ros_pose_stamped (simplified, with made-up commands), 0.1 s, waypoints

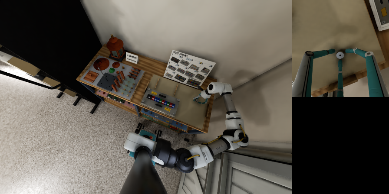R 602 -360 30, 0 0 -100, 47 -88 0, 41, tips 0 -27 200, 23 14 200, -24 13 199. Base. Camera 91 11 988, 35 14 -93, 36 -93 -1
pose: {position: {x: 0.6016, y: -0.3598, z: 0.0304}, orientation: {x: -0.971, y: -0.240, z: 0.002, w: 0.000}}
gripper: {position: 0.0415}
thumb: {thumb_x: 0.0000, thumb_y: -0.0274, thumb_z: 0.1996}
index: {index_x: 0.0232, index_y: 0.0135, index_z: 0.1997}
middle: {middle_x: -0.0237, middle_y: 0.0133, middle_z: 0.1995}
base: {forward: 0.0000, left: 0.0000, turn_left: 0.000}

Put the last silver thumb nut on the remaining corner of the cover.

pose: {position: {x: 0.6010, y: -0.3601, z: 0.0314}, orientation: {x: -0.972, y: -0.236, z: 0.002, w: 0.000}}
gripper: {position: 0.0240}
thumb: {thumb_x: 0.0000, thumb_y: -0.0166, thumb_z: 0.1996}
index: {index_x: 0.0135, index_y: 0.0084, index_z: 0.1997}
middle: {middle_x: -0.0150, middle_y: 0.0082, middle_z: 0.1995}
base: {forward: 0.0000, left: 0.0005, turn_left: 0.000}
